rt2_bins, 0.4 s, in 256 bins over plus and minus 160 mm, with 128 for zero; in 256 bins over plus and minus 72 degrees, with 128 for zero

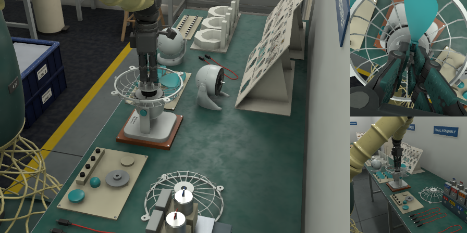R 605 72 205, 0 0 -100, 11 -99 0, 10. Base. Camera 858 -1042 844, -13 81 -57, 99 15 -1

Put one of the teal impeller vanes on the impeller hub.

0 128 128 125 128 128 128 243 128 128 128
